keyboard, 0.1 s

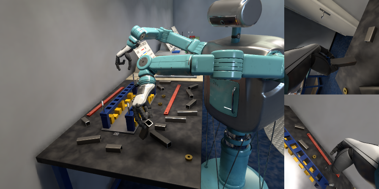R -134 280 1090, 0 100 0, -100 0 8, 28, tips 15 17 124, 15 77 125, 6 43 74. L -5 355 567, 28 92 -27, 54 8 84, 7, tips 19 -34 124, 24 -67 125, 6 -45 63. Base. Camera 502, -3 39 92, 100 8 0

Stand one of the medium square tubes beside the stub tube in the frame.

L> a3 r8 w11 k1 e4 x7
